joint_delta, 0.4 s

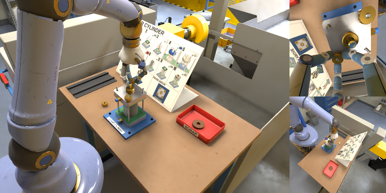R joints 1 14 15 103 -4 63 -113, 471 92 165, 0 0 -100, -63 78 0, 22, tips 0 -19 146, 16 9 145, -17 10 146. Torso joints 503. Base. Camera 1 -407 646, 57 52 -64, 69 -72 3

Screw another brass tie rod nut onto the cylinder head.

R482498479500506500650484t500518491i479488488m522487486
